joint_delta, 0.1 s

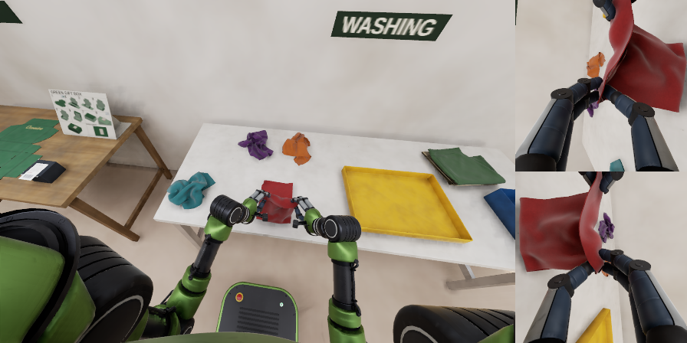R joints -5 -18 137 19 -95 -12, 467 -95 218, 80 47 -38, 43 0 90, 0, tips 0 -8 146, 12 4 147, -12 7 148. L joints -19 -14 135 13 -95 1, 472 31 225, 80 -46 -39, -44 0 -90, 0, tips 0 9 146, 12 -6 148, -12 -7 148. Torso joints 642. Base. Head 8 52. Camera 106 10 861, 61 9 -79, 14 -99 0

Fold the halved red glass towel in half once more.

R506564454508428522501t500516492i500489495m500487494 L526559450526438501501t500484492i500514494m500513494 B500500500
